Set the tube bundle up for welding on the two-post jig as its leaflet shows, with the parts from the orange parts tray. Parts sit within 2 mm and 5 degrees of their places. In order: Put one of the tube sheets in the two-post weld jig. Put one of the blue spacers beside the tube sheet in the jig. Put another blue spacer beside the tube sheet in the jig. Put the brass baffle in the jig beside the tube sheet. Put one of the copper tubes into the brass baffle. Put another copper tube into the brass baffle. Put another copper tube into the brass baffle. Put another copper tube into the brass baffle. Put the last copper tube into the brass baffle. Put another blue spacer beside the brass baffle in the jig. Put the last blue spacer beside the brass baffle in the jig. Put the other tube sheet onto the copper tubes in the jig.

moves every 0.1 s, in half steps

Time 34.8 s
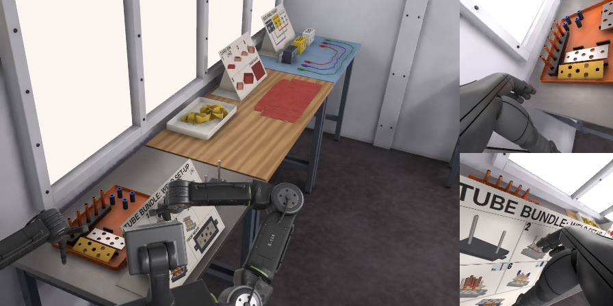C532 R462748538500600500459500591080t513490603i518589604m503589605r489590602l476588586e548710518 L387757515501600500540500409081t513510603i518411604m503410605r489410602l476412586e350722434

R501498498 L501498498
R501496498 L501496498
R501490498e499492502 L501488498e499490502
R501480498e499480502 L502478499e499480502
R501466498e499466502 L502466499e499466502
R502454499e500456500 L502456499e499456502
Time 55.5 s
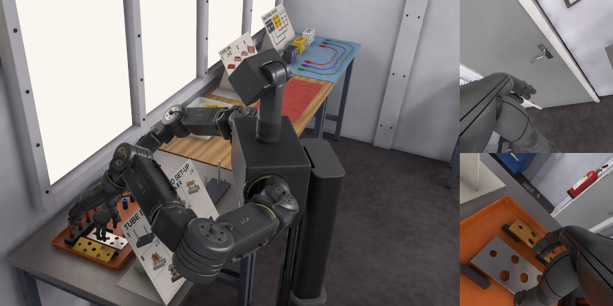C532 R405795579500600500459500409059t513503604i520575606m505576605r492534556l482533550e466707629 L428694476500600501599500511081t513510603i518411604m503410605r489410602l476412586e495660416

R501524499
R500530500
R500530500
R500526500
R500518500
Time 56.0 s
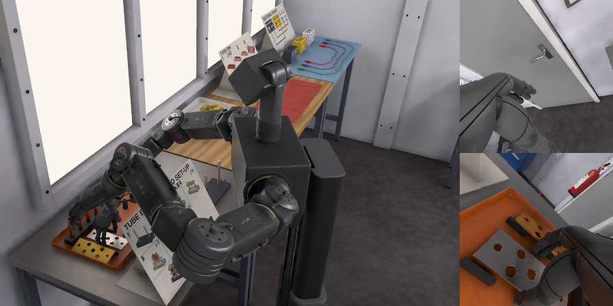C532 R405801579500600500459500409059t513503604i520575606m505575605r492534556l482533550e466712626 L428694476500600501599500511081t513510603i518411604m503410605r489410602l476412586e495660416

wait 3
Rm500500501
hold
hold
R501502499
hold
R501504499
Rm499501500
hold
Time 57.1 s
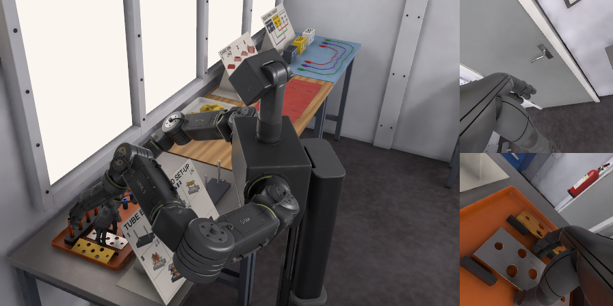C532 R405802579499600499459499409058t513503604i520575606m506574605r492534556l482533550e466713625 L428694476500600501599500511081t513510603i518411604m503410605r489410602l476412586e494660416

hold
Rt500505500i500497500m500496500
Rt500506500i500496500m500495500
hold
Rt500501500i500496500m499495500
Ri500496500m499495500
Ri500496500
Ri500495500m500501500
hold
R503502503i500495500
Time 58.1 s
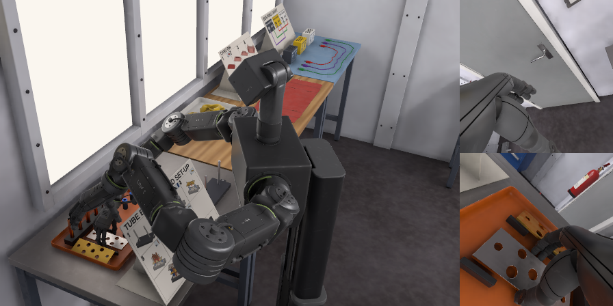C532 R405802579500600499459499409053t513505604i520571605m506570605r492534556l482533550e466713625 L428694476500600501599500511081t513510603i518411604m503410605r489410602l476412586e494660416

R503498503
R503492503
R503482503t500506500i499498500m500498500
R504472504t501520498i499492499m499491499r500500498l501500498e494474508
R504464504t502531495i499487498m499486497
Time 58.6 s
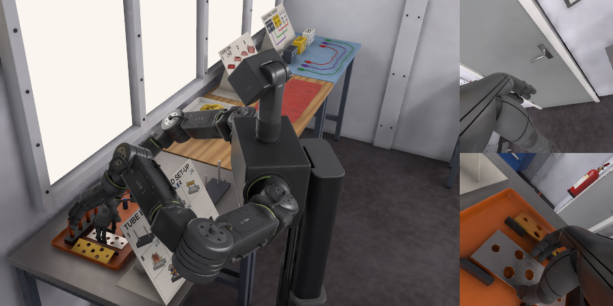C532 R405799579500600500459500409036t513516604i519565605m505565604r492534555l482533549e466711626 L428694476500600501599500511081t513510603i518411604m503410605r489410602l476412586e494660416

R506462503500498500500t502527494i499486498m499486497r500500497
R504462502t499495501i501501500m500502501r500500501l500500501
R501462501t498490504i501500502m501501503
R503470500t498492504i501499501m501500502
R503476500i500497501
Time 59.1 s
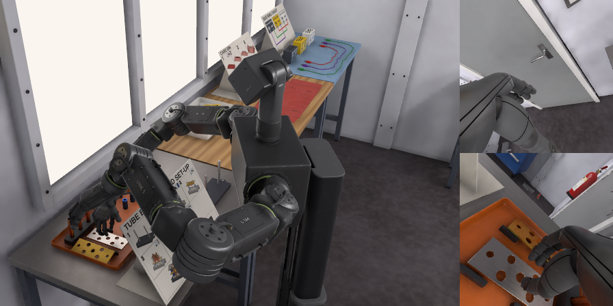C532 R405792580500600500459500409022t513523604i520557605m505559605r492534555l482533550e466706629 L428694476500600501599500511081t513510603i518411604m503410605r489410602l476412586e495659416

R503486500t500505500i500494500m500495500
Rt500505500i500495500m500496500
Ri500494500m500496501
Rt500504500i500494500m500495500
Rt500504500i500494500m500495500
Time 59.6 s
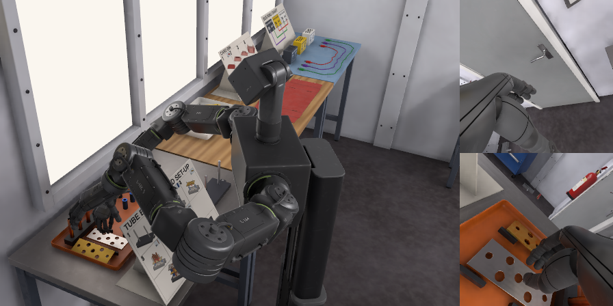C532 R405791580500600500459500409009t513529605i520549606m505552605r492534555l482533550e466705630 L428694476500600501599500511081t513510603i518411604m503410605r489410602l476412586e495659416

Rt500504500i500494500m500494500
Ri500495500m500497500
R503500500t500492500i500509500m500506500
R503504500t500489500i500510499m500510500
R501512499t500495500i500507499m500503500
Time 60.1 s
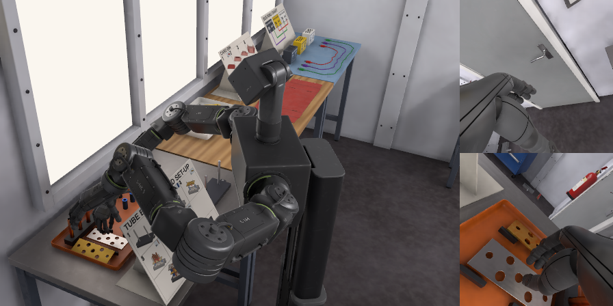C532 R405792580500600500459500409017t513524605i520553605m506555605r492534555l482533550e466705630 L428694476500600501599500511081t513510603i518411604m503410605r489410602l476412586e495659416

R501518499t500497500i500504500m500502500
R501524499499500501500t500497500i500504500m500502500
R503526497t500491500i500510500m500509500
R500522497t500486500i500514500m500514500
R502516496499500501500t500483500i500517500m500517500
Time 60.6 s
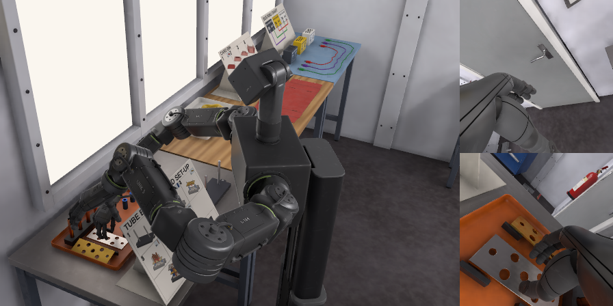C532 R405796579500600499459499409038t513514605i520565605m506565606r492534555l482533550e466709628 L428694476500600501599500511081t513510603i518411604m503410605r489410602l476412586e495659416

R501508499
hold
hold
hold
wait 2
R503502500
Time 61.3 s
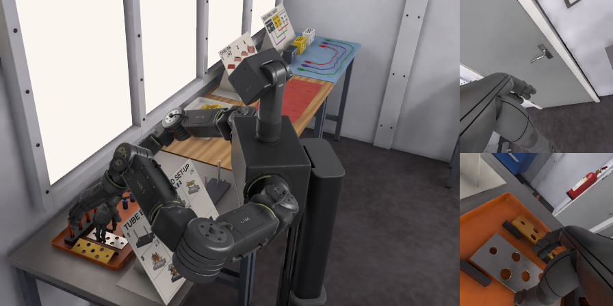C532 R405797579499600499459498409058t513504605i520574605m506575605r492534555l482533550e466710628 L428694476500600501599500511081t513510603i518411604m503410605r489410602l476412586e495659416

R503508500
R503516500
R503520500
R506520500
R504514499
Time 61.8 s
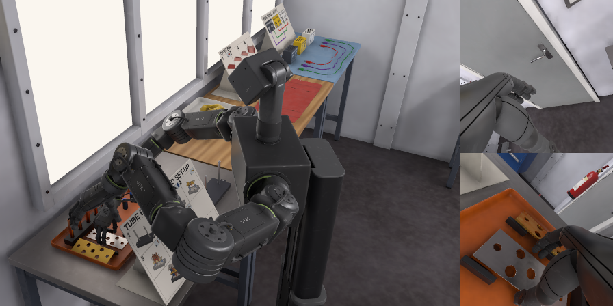C532 R405801579499600498459498409058t513504605i520574605m506575605r492534555l482533550e466712626 L428694476500600501599500511081t513510603i518411604m503410605r489410602l476412586e495659416

hold
hold
R503500500
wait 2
Rt500505500i500495500m500495500
hold
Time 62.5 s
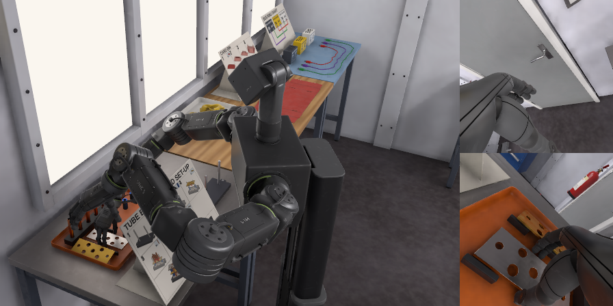C532 R405802579499600499459498409054t513505605i520572605m506573605r492534555l482533550e467713626 L428694476500600501599500511081t513510603i518411604m503410605r489410602l476412586e495659416

Ri500495500m500495500
Rt500504500i499500500m500500499
Ri499498500m500498499
Rt500506500i499497500m500497499r500500498l500500498
Ri500496500
Rm500496500r500500497
Ri500496500l500500498
Rr500500498
Rr500500498l501500498
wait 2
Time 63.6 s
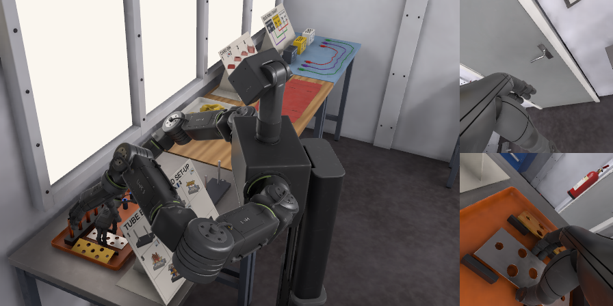C532 R405802579499600499459498409050t513508605i520571605m506571605r492533551l483533546e467713626 L428694476500600501599500511081t513510603i518411604m503410605r489410602l476412586e495659416

hold
hold
R503500503
R503502503
hold
R504504504
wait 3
Rt500508500i500494500m499495500r500501499l500501499
Rt501519497i499489499m499489498
Rt502532492i499482497m499483496
Rt503535490i499481497m500481495r500501498l500501499
Rt503535490i499479497m500480496
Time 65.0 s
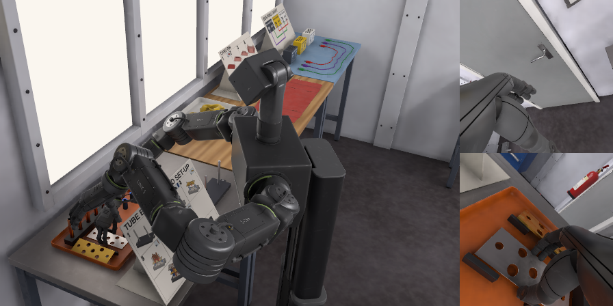C532 R405801580499600499459498409046t512510604i520570605m505570605r492534550l482534545e467713626 L428694476500600501599500511081t513510603i518411604m503410605r489410602l476412586e494659416

Rt503526493i499486498m500485497l500501499
Rt503527492m499484496r499501499l500500499
Rt503529491i498485497
hold
Rt503530490m500483495r500501499l500500499
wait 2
R503508500501498499500
Rt503529491m499484495
R503504500503498497500t502523494i499489498m500487497r500499501l500500501
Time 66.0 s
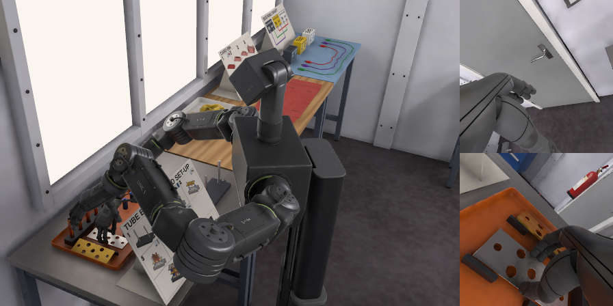C532 R405801580499600499459498409038t513516604i520565605m505567605r492536547l482535543e467713626 L428694476500600501599500511081t513510603i518411604m503410605r489410602l476412586e494659416

R503502500t501509499i499496500m500494499r500499502l501498505
R501498499506500497500t500493500i500506500m500504500r500498507l500498504
R503496497t500488500i500511500m500508500l501498506
R503496497504500499500t500485500i500512500m500510500
Rt500487500i500511500m500506501r500499502
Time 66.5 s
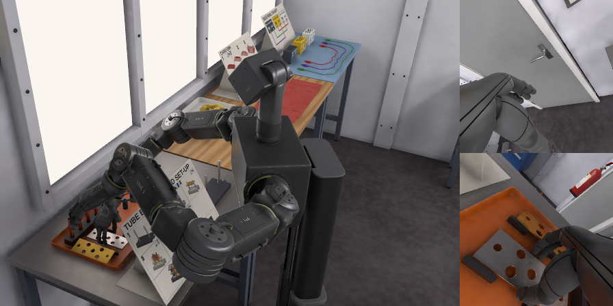C532 R405801580501600501459501409050t513509604i520571605m505572605r492534553l482532548e466712626 L428694476500600501599500511081t513510603i518411604m503410605r489410602l476412586e494659416

Rt500496500i500502500m500501500r500500502
R503496500t500501500i500499500m500499500
Rt500503500i500497500
hold
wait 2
R501500499
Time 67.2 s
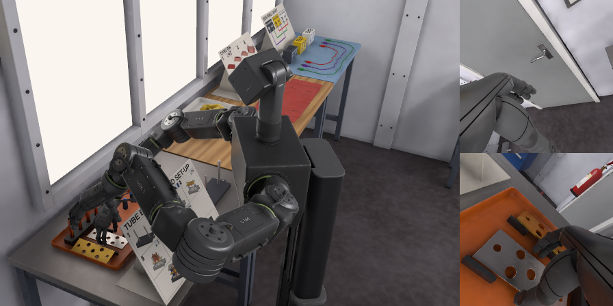C532 R405800580501600501460502409059t513503604i520575605m505575605r492534556l482532550e466711626 L428694476500600501599500511081t513510603i518411604m503410605r489410602l476412586e495659416

R501502499
R503504500
R503508500
hold
hold
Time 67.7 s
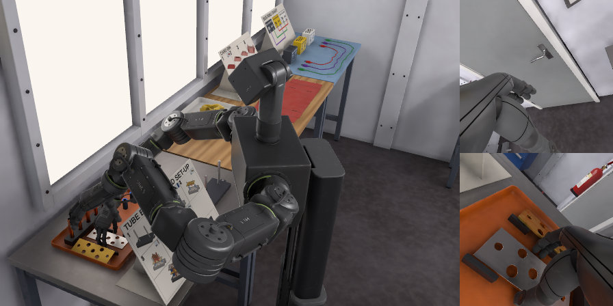C532 R405801580501600501459502409059t513503604i520575605m505575605r492534556l482532550e466712625 L428694476500600501599500511081t513510603i518411604m503410605r489410602l476412586e495659416

R503502500
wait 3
Rt500505500i500495500m500495500
hold
Rt500505500i500495500
Rt500499500i500495500m500495500
Ri500495500
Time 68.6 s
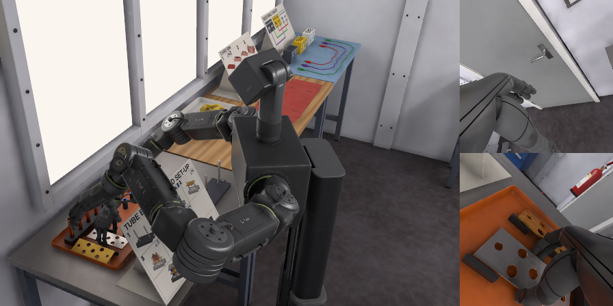C532 R405802580501600501460501409052t513505604i520570605m505570605r492534556l482532550e466713625 L428694476500600501599500511081t513510603i518411604m503410605r489410602l476412586e494659416

Ri500498500m500500501
R503500500t500505500i500499500r500500499
Rt500505500m500500501r500500498l500501499
hold
Rt500503500i500498500m500499500r500500498l500500498
Rl500500498
hold
Rr500500499
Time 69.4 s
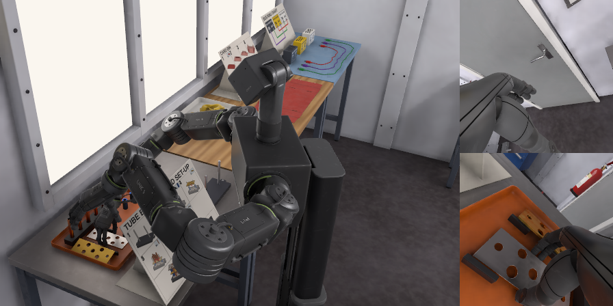C532 R405802580501600501459501409051t512506604i520570605m505570605r492534553l482533547e466712625 L428694476500600501599500511081t513510603i518411604m503410605r489410602l476412586e494659416

R503502500
hold
R504504502
R504506502
R504508504
R504510504
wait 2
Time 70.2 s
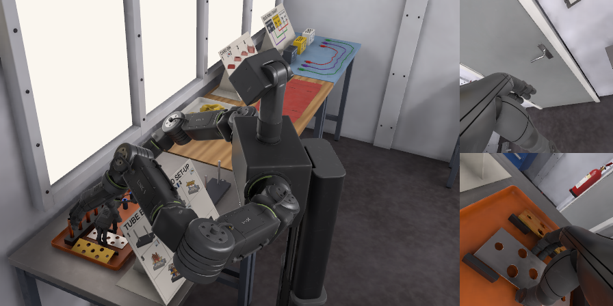C532 R405802580500600501459501409051t512507604i520570605m505571605r492534552l482533547e466713625 L428694476500600501599500511081t513510603i518411604m503410605r489410602l476412586e494659416

hold
Rt501505500i499497500m500497500
Rt501509500i499495500m500495500r500501499l500501499
Rt501512500i499493500m500494500r500500498l500501498
R504508504500500500500
Rt501512499i499492499m500493499r500500498l500501498
Ri499492500r500500498
R504508504500500500500r500500498l500501498
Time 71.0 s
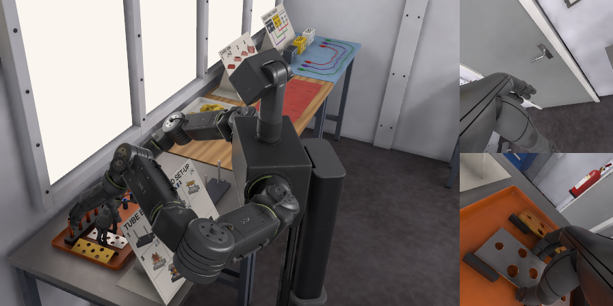C532 R405802580500600500460500409049t513508604i520570605m505570605r492534549l482535544e466713625 L428694476500600501599500511081t513510603i518411604m503410605r489410602l476412586e494659416

hold
Ri500493499r500501498
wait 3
R503506503
hold
R503504500
R503502500
Re496498496
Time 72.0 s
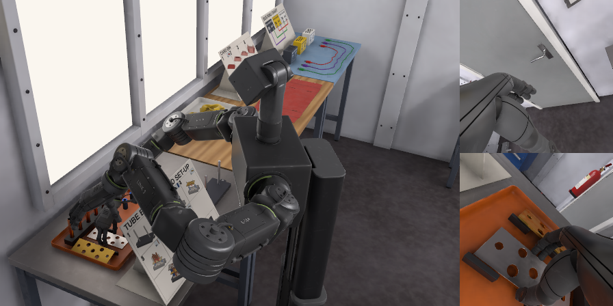C532 R405802580500600500460500409049t513508604i520570605m505570605r492535547l482535543e466713626 L428694476500600501599500511081t513510603i518411604m503410605r489410602l476412586e494659416

R503500500
R503498500
hold
R503496500
R503494500
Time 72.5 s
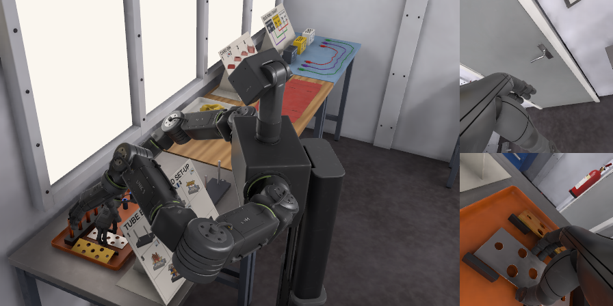C532 R405802580500600500460500409049t513508604i520570605m505570605r492535547l482535543e466712626 L428694476500600501599500511081t513510603i518411604m503410605r489410602l476412586e494659416

R503494500
R503494500t500509500m500495500r500501500
R503498500t500507499i499496500m500497500
R503498500t500507500m500496500r500500501l500499501
R503496500t500508499i500496500m500495499
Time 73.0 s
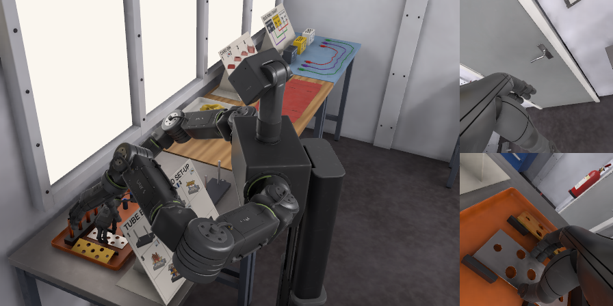C532 R405801580500600500460500409040t513513604i520565605m505567605r492536548l482535543e466712626 L428694476500600501599500511081t513510603i518411604m503410605r489410602l476412586e494659416

Rt500510499i500496500
R503494500m500494499r500501499l500501499
hold
hold
R501494499
Rt501509498i500493499m500493499
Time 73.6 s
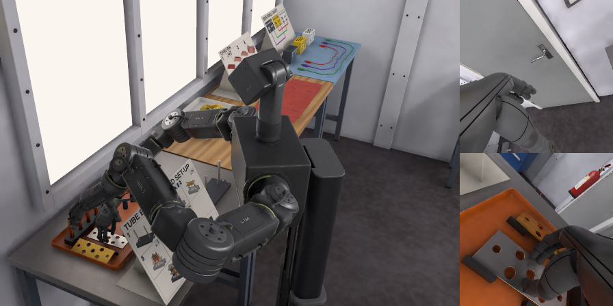C532 R405800580500600500460500409028t513521604i520562605m505562604r492536547l481535543e466711627 L428694476500600501599500511081t513510603i518411604m503410605r489410602l476412586e495659416

hold
Rt499499501i500498500m500498501r500497508l501497507
Rt499498502i500499501m500498502
Ri500499501m500498501
Rt500502501i500497501m500496501l500500502
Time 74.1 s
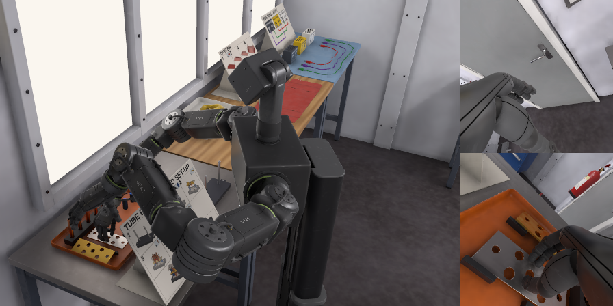C532 R405800580500600500460500409020t513524604i520557605m505557605r492533555l482532549e466711627 L428694476500600501599500511081t513510603i518411604m503410605r489410602l476412586e494659416

Rt500504500i500496500m500495500
Rt500505500i500496500m500495500
Rt500505500i500495500m500494500
Rt500504500i500496500m500495500
Rt500504500i500495500m500495500
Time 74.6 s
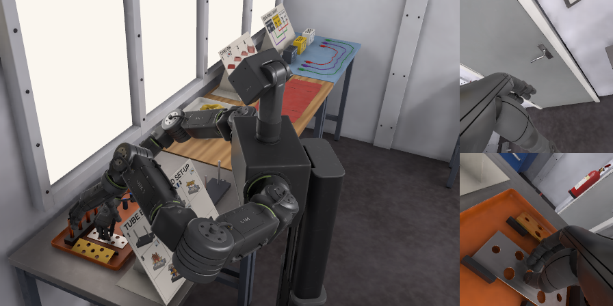C532 R405800580500600500460500409009t513529605i520551605m505550606r492533555l482533550e466711627 L428694476500600501599500511081t513510603i518411604m503410605r489410602l476412586e494659416

Rt500504500i500495500m500494500
Rt500504500i500495500m500495500
R503496500t500495500i500504500m500506500
R503490500t500493500i500506500
R501482499t500497500i500503500m500504500
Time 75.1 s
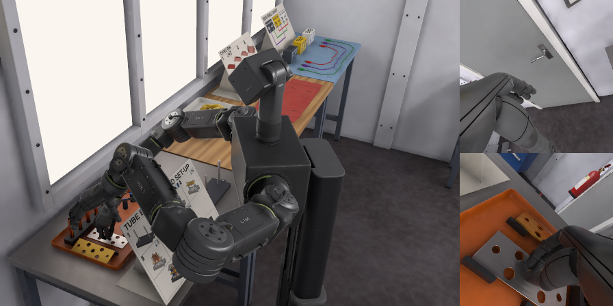C532 R405799580500600500460500409007t513530605i520549605m505549605r492533555l482533550e466711627 L428694476500600501599500511081t513510603i518411604m503410605r489410602l476412586e494659416

R501470499t500495500i500505500m500505500
R501464499i500503500
R501468499t500491500i500508500m500509500
R501476499t500487500i500512500m500512500
Ri500511500m500511500
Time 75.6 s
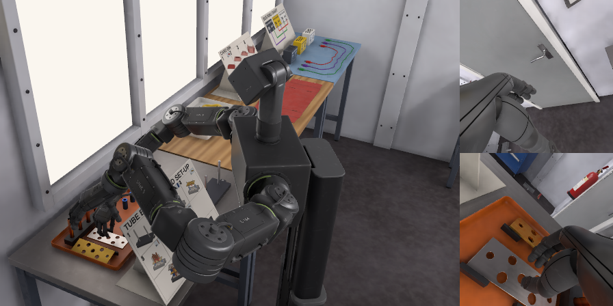C532 R405794580500600500459500409025t513520605i520558605m505559606r492533555l482533550e466707629 L428694476500600501599500511081t513510603i518411604m503410605r489410602l476412586e494659416

hold
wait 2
Rt500499500
hold
Rt500498500i500502500m500499499
Rt500493501i498509501m499488493
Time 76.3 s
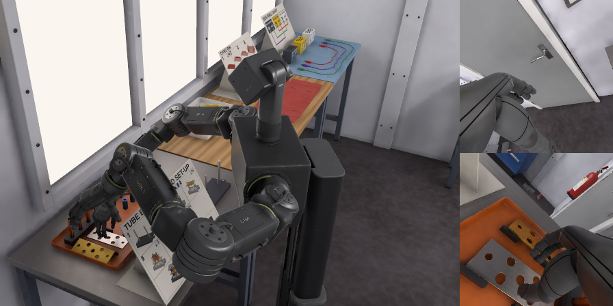C532 R405793579500600500460500409040t513512605i520566605m505565605r492533555l482533550e466707629 L428694476500600501599500511081t513510603i518411604m503410605r489410602l476412586e494659416

Rt500484500i496517500m499478481
Rt500480499i494517499m500475466
Rt500483498i495515498m501483465
Rm501492479
hold
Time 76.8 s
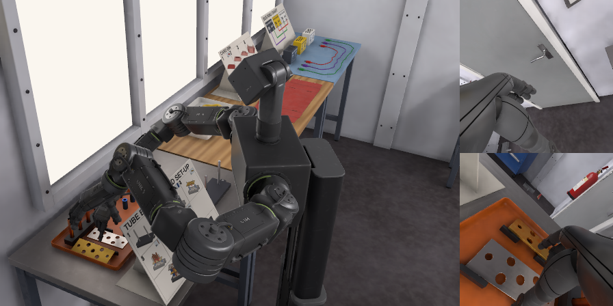C532 R405793579500600500460500409059t513490603i513588604m505536565r492533555l482533550e466707629 L428694476500600501599500511081t513510603i518411604m503410605r489410602l476412586e494659416

Rm500500496
Rt500501500i499497501
Rt500506501i499489497
Rt500509499i499485492
Rt500512494i500491493
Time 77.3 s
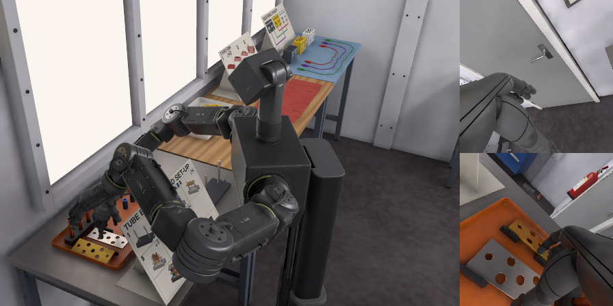C532 R405793579500600500460500409046t513497604i512575600m505537562r492533555l482533550e466707629 L428694476500600501599500511081t513510603i518411604m503410605r489410602l476412586e494659416

Rt500507495i500497494
Rt500504495
Rt500502497i500498499
Rt500505500i501494499m500500499r500501499l500500499
Rt500501497i500500499m500500501r500501500l500500501
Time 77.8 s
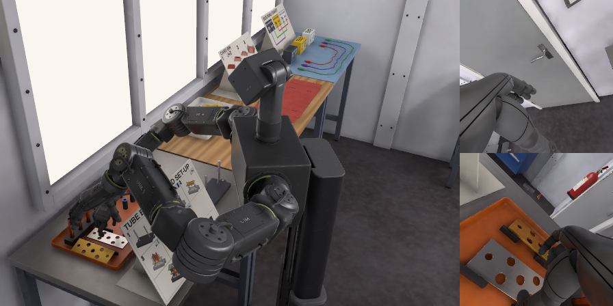C532 R405793579500600500460500409036t513505598i513571596m505537562r492534555l482533549e466707629 L428694476500600501599500511081t513510603i518411604m503410605r489410602l476412586e494659416

Rt500502500i500498500m500499500l500501500
Rt500498499i500504501m500500501r500500501l500500501
Rt500499498i500502500
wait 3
Rt500503497i500496495
Rt500504500i500496500m500500499l500500499
Rt500501499i500500499
Rt500502497i500499498
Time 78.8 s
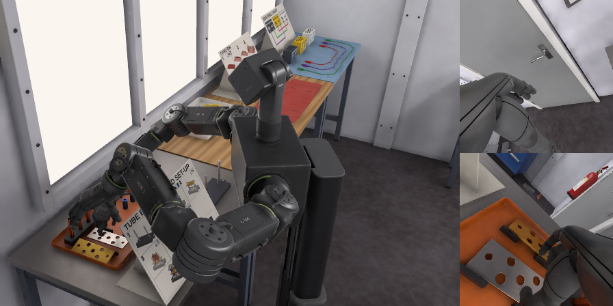C532 R405793579500600500460500409034t513508594i513571594m505537562r492534555l482533550e466707629 L428694476500600501599500511081t513510603i518411604m503410605r489410602l476412586e494659416

Rt500507498i501493498m500500499r500500499
Rt500500499i500500499
Rt500499499i500501499m500500501r499500500
Rt500498499r500500501
hold
hold
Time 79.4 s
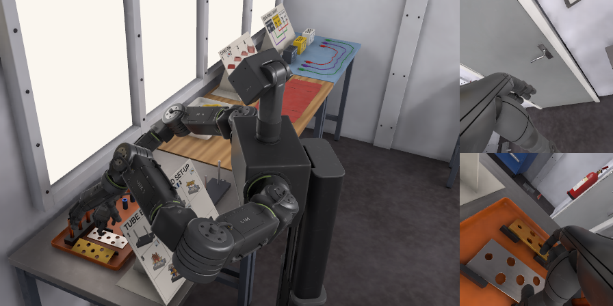C532 R405793579500600500460500409031t513509591i513570591m505537563r492534556l482533550e466707629 L428694476500600501599500511081t513510603i518411604m503410605r489410602l476412586e494659416

R501504501t500499500i500501501
R503510503500498500500t500496504i499503504
R501520504
R501528504500496500500
R501534504
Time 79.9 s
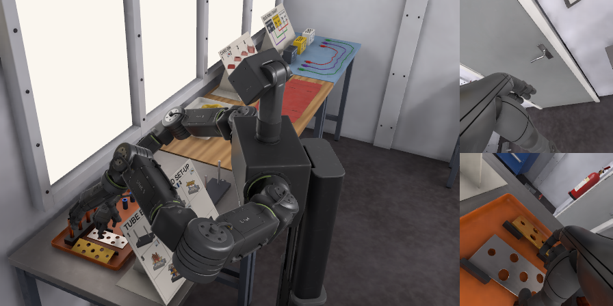C532 R405797580500600500461500408037t513505595i512573595m505537563r492534556l482533550e466709628 L428694476500600501599500511081t513510603i518411604m503410605r489410602l476412586e494659416

R503534503
R501534501500498500500e495524477
R503534500
R503528500
R503520500
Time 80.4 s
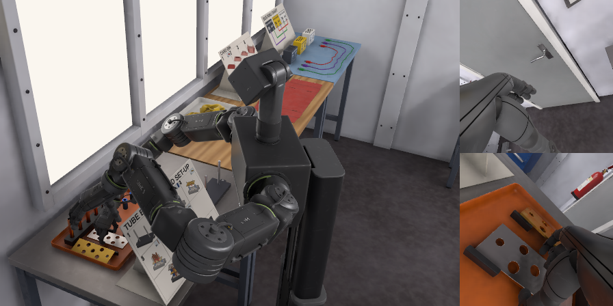C532 R405804580501600500462500407037t513506595i512573595m505537563r492534556l482533550e466714624 L428694476500600501599500511081t513510603i518411604m503410605r489410602l476412586e495659416

hold
hold
Rt499501500
Ri501500500
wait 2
R503504500t499500500
R503506500
